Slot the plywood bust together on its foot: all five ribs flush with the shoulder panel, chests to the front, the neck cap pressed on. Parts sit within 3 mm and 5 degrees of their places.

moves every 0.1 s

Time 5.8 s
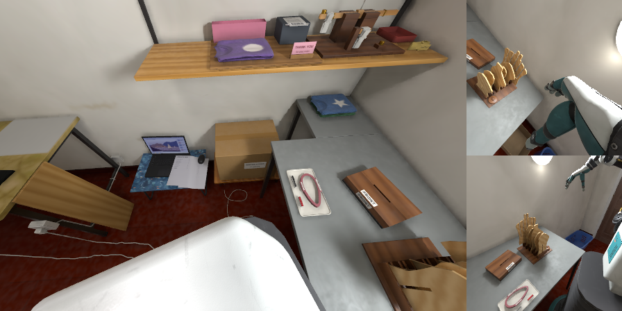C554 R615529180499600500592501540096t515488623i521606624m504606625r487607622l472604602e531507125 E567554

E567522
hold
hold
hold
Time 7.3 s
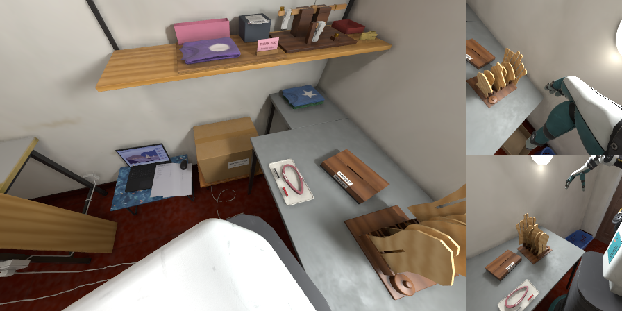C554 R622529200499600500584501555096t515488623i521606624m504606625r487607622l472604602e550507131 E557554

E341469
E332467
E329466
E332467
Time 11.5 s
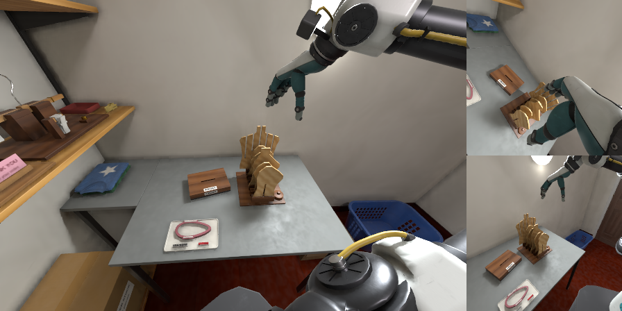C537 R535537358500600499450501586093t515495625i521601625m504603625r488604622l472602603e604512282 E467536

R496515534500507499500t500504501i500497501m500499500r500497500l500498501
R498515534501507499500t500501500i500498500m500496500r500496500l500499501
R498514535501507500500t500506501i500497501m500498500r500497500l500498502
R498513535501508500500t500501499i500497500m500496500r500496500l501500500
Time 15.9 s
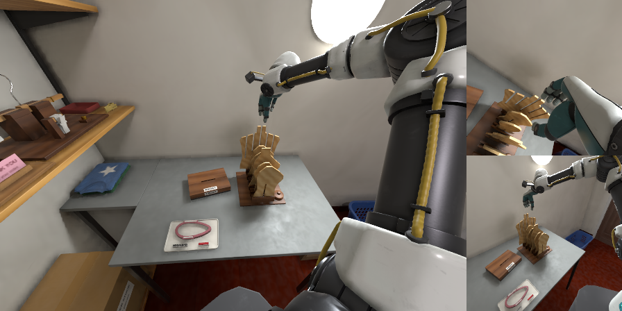C537 R534566412500600500492500600050t515514624i521579626m504579625r488580622l473582609e568499311 E467536

R501484478
R500488483
R500491487
hold
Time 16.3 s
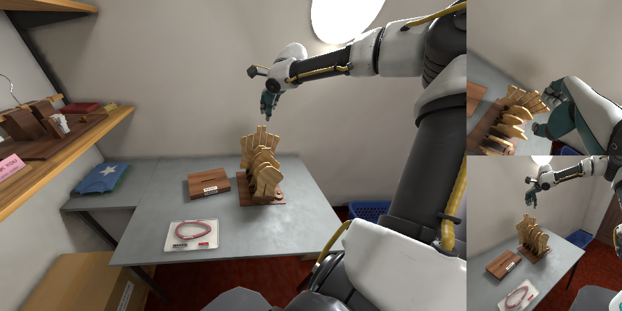C537 R535560403500600500492500600050t515514624i521579626m504579625r488580622l473582609e574498306 E467536

R499497497
hold
R499498499500499500500
hold
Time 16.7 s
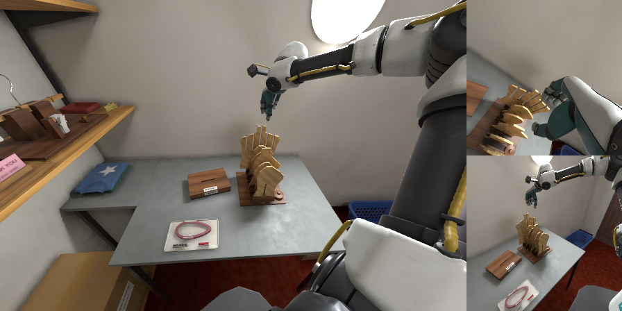C537 R535560403500600500492500600050t515514624i521579626m504579625r488580622l473582609e574498306 E467536

hold
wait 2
R501497499
R505495500501500500500
R509493501502500500500
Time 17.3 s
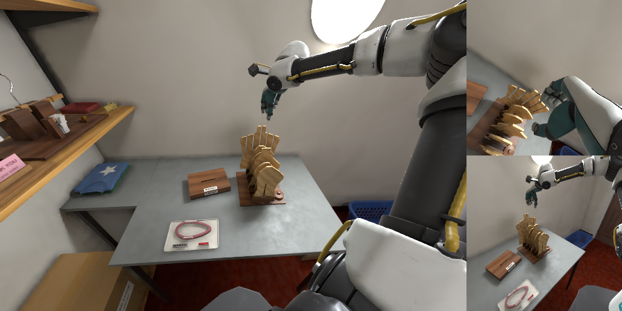C537 R536559403500600500492500600050t515514624i521579626m504579625r488580622l473582609e575498306 E467536

R513491501503500500500
R517489502503500500500
R520488503504500500500
R524487504504500499500
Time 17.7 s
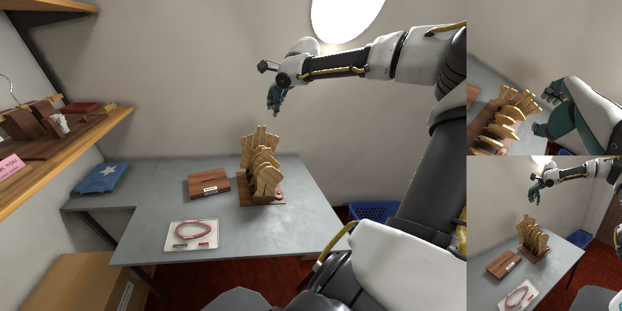C537 R542555405500600505491495600050t515514624i521579626m504579625r488580622l473582609e582502304 E467536

R527487504505500499500
R530487504505500500500
R532489504505501500500
R535492504505502499500
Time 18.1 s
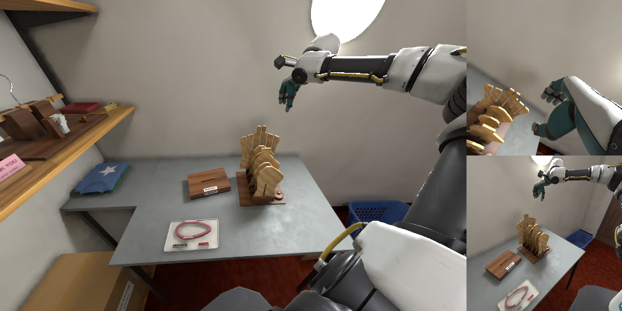C537 R555551408500599512492488599050t515514624i521579626m504579625r488580622l473582609e591511303 E467536

R535495504505502499500
R535498504505502500500
R534501504504503500500
R532505505503503500500
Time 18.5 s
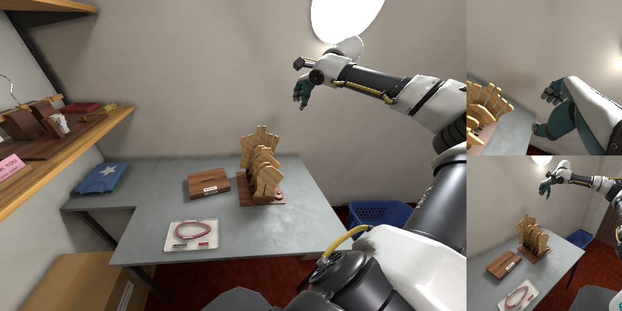C537 R569550410500598518495482598050t515514624i521579626m504579625r488580622l473582609e600527303 E467536

R530509505503503500500
R526513505502503500500
R520516505501503500500
R515518506500503500500
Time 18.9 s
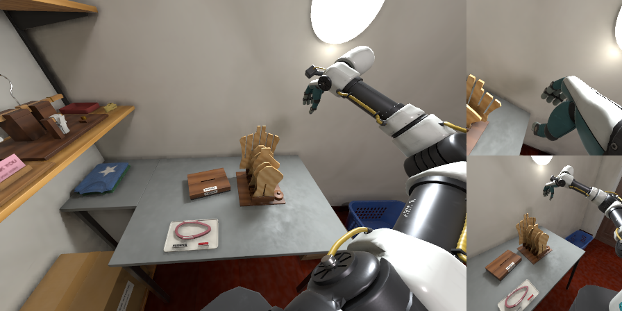C537 R581556413500598521500479598050t515514624i521579626m504579625r488580622l473582609e602546307 E467536

R508520506500503500500e488545517
R501520507499502500500e482546520
R493521507498501501500
R487519508497500501500
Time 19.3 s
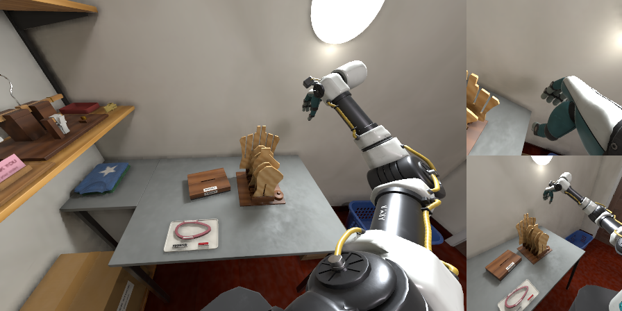C537 R582565416500598520503480598050t515514624i521579626m504579625r488580622l473582609e596563314 E467536

R481519507497500501500
R475516507497500500500
R472513506496500500500
R467511505495499500500
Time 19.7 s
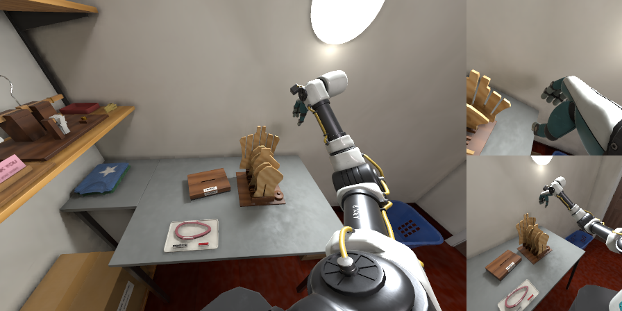C537 R573572420498599515503485599050t515514624i521579626m504579625r488580622l473582609e581576323 E467536

R464507503495498500500
R463504502496498500500
R462500500496498500500
R462498499496498499500
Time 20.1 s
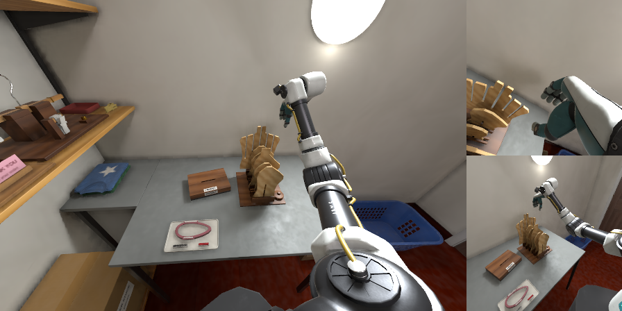C537 R559575421498600508500492600050t515514624i521579626m504579625r488580622l473582609e565580331 E467536

R463494498496497499500
R466493496497497499500
R468491495497497499500
R471491495497497499500
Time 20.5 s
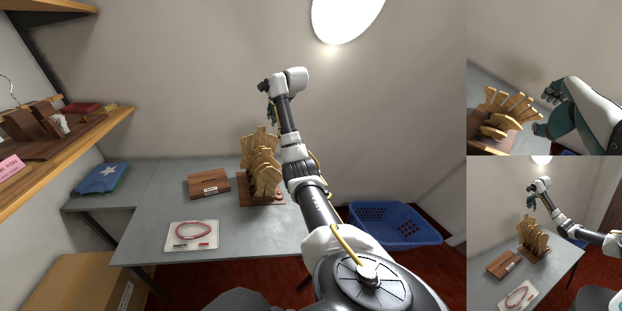C537 R545573420499600503496497600050t515514624i521579626m504579625r488580622l473582609e550579335 E467536

R474490495
R479492495498498500500
R483492495
R488493495499499499500
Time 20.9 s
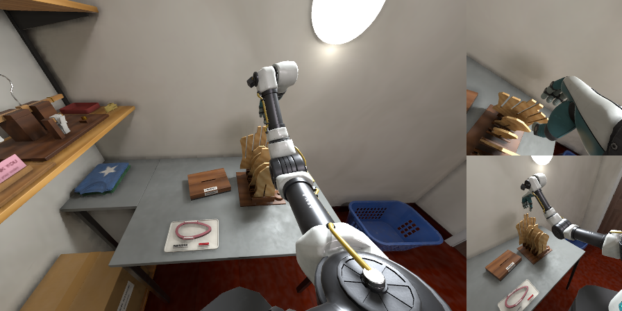C537 R535571418499600500493500600050t515514624i521579626m504579625r488580622l473582609e541577337 E467536

R492495496
R495497498500499500500
hold
hold
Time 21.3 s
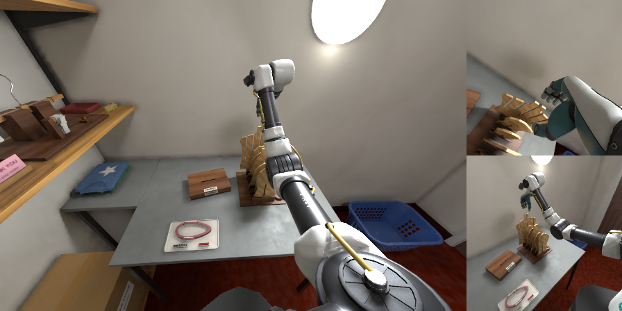C537 R533570418500600500492500600050t515514624i521579626m504579625r488580622l473582609e539576337 E467536

Rr500499500l500499500
R500501501
R499504506t500501500i500499500l500499500
R499509512t500506500i500497500m500498500r500499500
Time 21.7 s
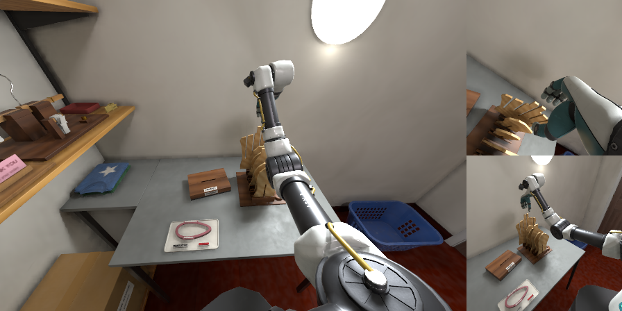C537 R533571419500600500492500600050t515514624i521579626m504579625r488580622l473581609e539576337 E467536

R500513516t500501500i500499500m500499500r500498500l500498500
R500516516500501499500t500506500i500497500m500498500
R500516514t500499500i500499500m499500500r500497500l500497500
R499517509t500504500i500497500m500499500
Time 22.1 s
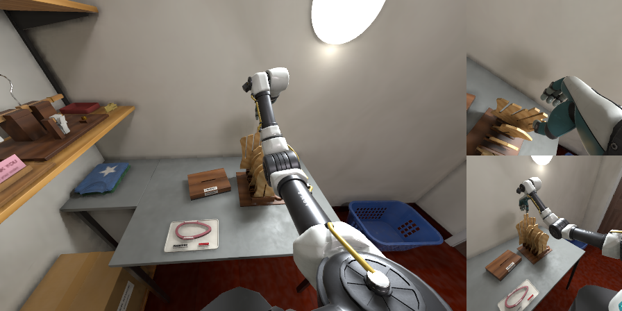C537 R533578426500600499493501600043t515519624i521576626m504578625r488578622l473579609e537575337 E467536

R500519503501500500500t500501500i500497500m500496500r500496500l500497500
R500522499t500507499i500495499m500498499
R499523498t500502500i500497500m500496500r500496500l500496500
R498523498t500506499i500496499m500499499
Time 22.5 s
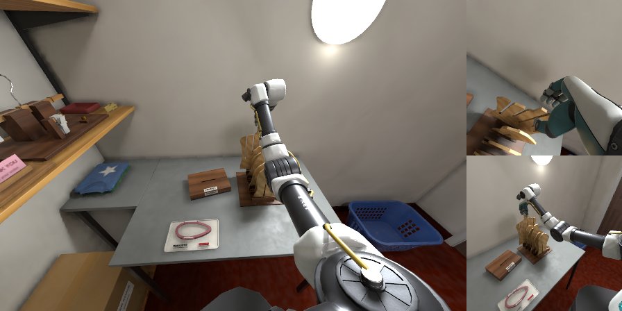C537 R533587428500600500493500600036t515523624i521572625m504575625r488573622l472576609e538580336 E467536

R498522498t501513498i500492499m500496500r500497500l500496500
R499519498t500501500i500499500m500499500l500498500
R499515499t500507499i500496500m500497500r500498500l500498500
R500511498t499494502i500502501m500497501
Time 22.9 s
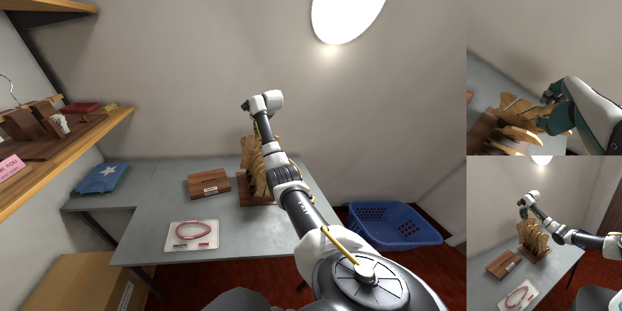C537 R533596428500600500493500600027t516529623i521568625m504572625r488570622l472572609e540586333 E467536

R500508498t500501500i500499500m500499500
Rt500494501i500502500m500498500
Rm500499500
hold
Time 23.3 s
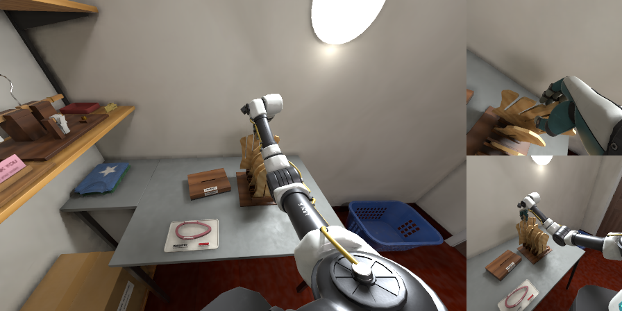C537 R533599428500600500493500600028t515526624i521568625m504570625r488570622l472572609e541587333 E467536

Rt500504500i500496500m500496500r500495500l500495500
Rt500504500i500496500m500495500
Rt500504500m500495500r500495500l500495500
Rt500504500i500496500m500495500r500495500l500495500
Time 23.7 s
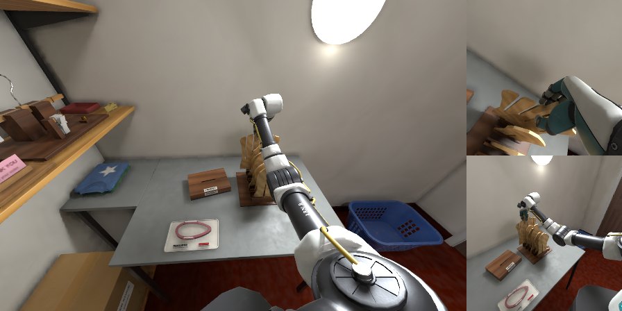C537 R533599428500600500493500600022t515528624i521565625m504566625r488565622l472568609e541587333 E467536

Rm500495500r500495500l500495500
Rt499503500i500496500m500495500r500495500l500495500
Rt499503500i500496500m500495500r500495500l500495500
Rt500504500i500496500m500495500r500495500l500495500
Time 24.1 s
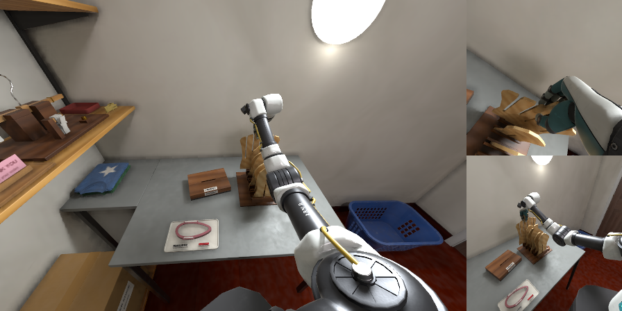C537 R533599428500600500493500600013t515532624i521561625m504559625r488559622l472561609e541587333 E467536

Rt500504500i500496500m500495500r500495500l500495500
Rt500504500i500496500m500495500r500495500l501495500
Rt500504500i500496500m500495500r500495500l501495500
Rt500499500i500496500m500499500
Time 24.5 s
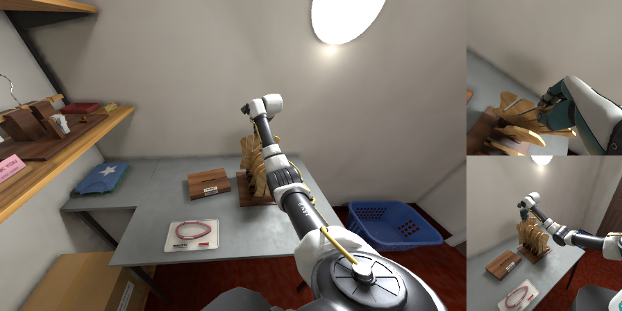C537 R533599428500600500493500600005t515535625i521556625m504554626r488554622l473555609e541587333 E467536

Ri500495500r500500499
Rt500503499i500498500m500498499r500498499l500497500
Rt502519494i500493497m500494497r500497499
Rt504534485i499486492m501490495r500496498
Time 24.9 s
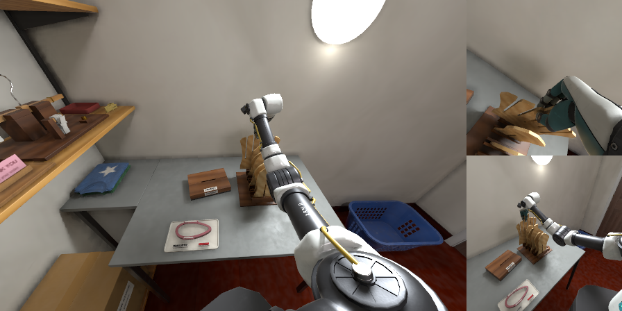C537 R533599428500600500493500600003t515535624i521552625m504553625r488552622l472552609e541587333 E467536

Rt506543476i498480489m501488493r501494497l501498499
Rt506541477l501497499
R500495498i498481490m501487493
R500492497
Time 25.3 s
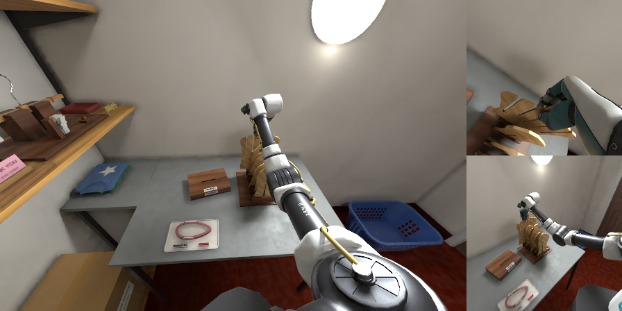C537 R533599428500600499492501600000t515537624i522552624m503552625r488552621l472551609e541587333 E467536

R500485498
R500479499
R500477499
R500479498
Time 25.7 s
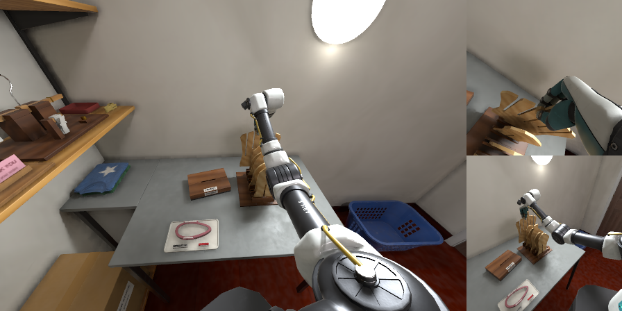C537 R533593428500600500492500600000t515537624i521552624m504552625r488552621l472551609e540584334 E467536

R500479498
R499480499
R499481498
R498482497t504539478i499478489
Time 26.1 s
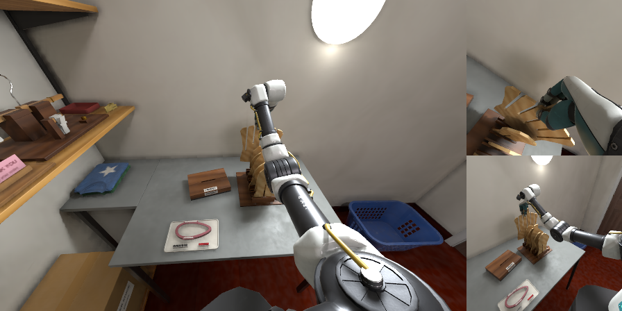C537 R533586428500600500492500600000t517539624i521554625m504552625r488549620l473549609e538579336 E467536

R499484497
R499486498t503537478i499476487r500498499
R499489498
R499491498
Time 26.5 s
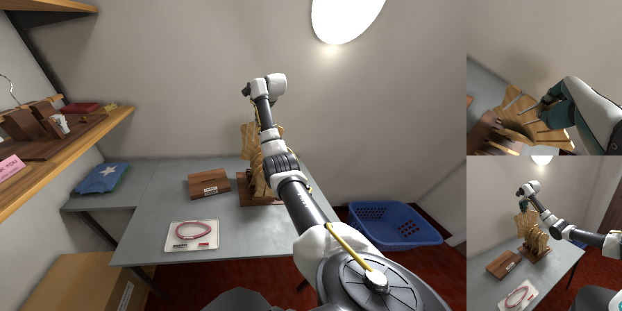C537 R533581428500600500493500600000t517539624i520555625m504552625r488549620l473549608e537576337 E467536

hold
hold
Rt502537479
hold
R500497498
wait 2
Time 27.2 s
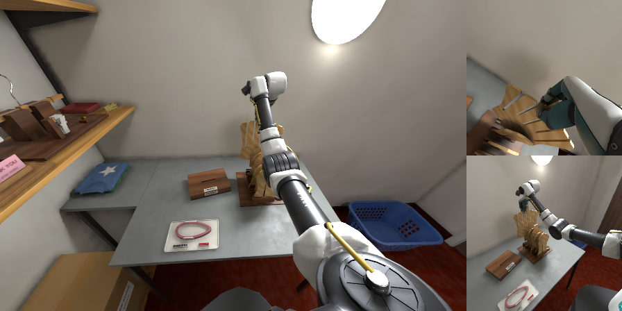C537 R533580428500600500493500600000t517539624i520555625m504552625r488549620l473549608e536576337 E467536

R500497498
hold
Rt501537479m501487493
R500497498
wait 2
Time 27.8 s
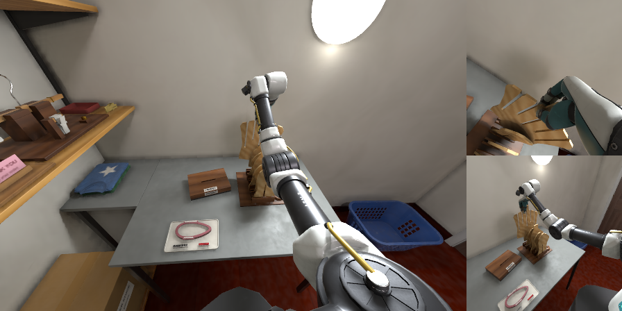C537 R533580428500600500493500600000t517539624i520555625m506552625r488549620l473549608e536575337 E467536

R499497498500498500500
R498496499501497499500
R497496500502494499500
R496497501502492500500t500537479m499486492
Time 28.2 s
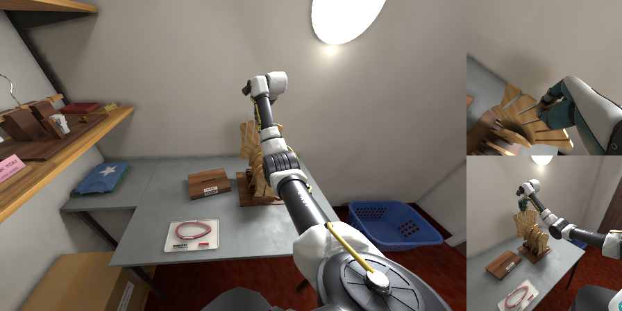C537 R532580428501600501486499599000t517539624i520555625m506552625r488549620l473549608e536575337 E467536

R496497501502491500500
R495496501502491499500
R492496501502492499500
R488496499502493500500
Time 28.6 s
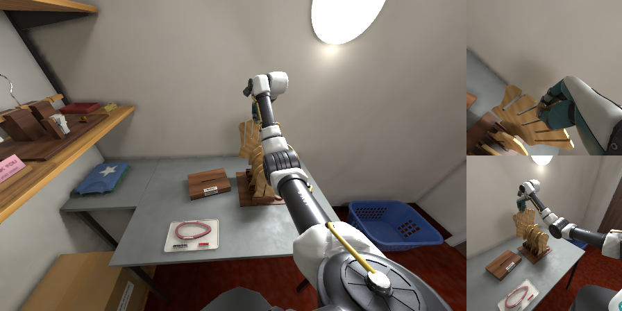C537 R529579430501600504475497597000t516539624i520555625m503552625r488549620l473549608e537574337 E467536

R482496497501494500500
R477496495501495500500
R472497494500496500500
R470498494500497500500t499536479r500499500
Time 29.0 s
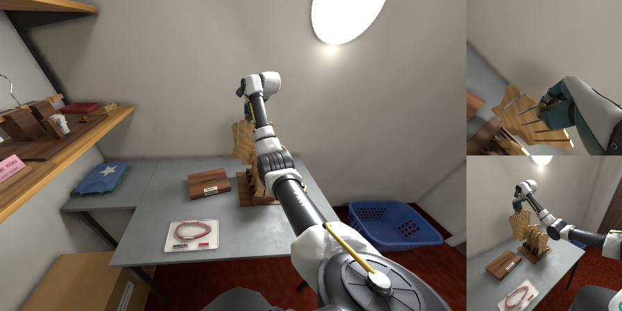C537 R521579429501600505469496595000t516539624i520555625m503552625r488549620l473549608e532575337 E467536

R470496495500497500500
R470496495500497500500
R472496494500497500500r501497499
R472497493500497500500
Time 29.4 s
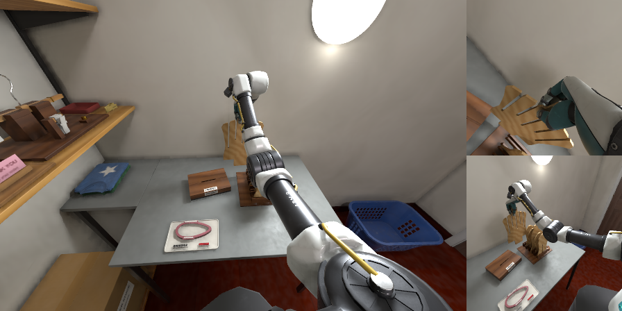C537 R508579427501600504464496593000t516539624i520555625m503552625r488550621l473549608e525574336 E467536

R472497493500496500500
R471498493500496500500
R472499491501497500500
R473501489501497500500
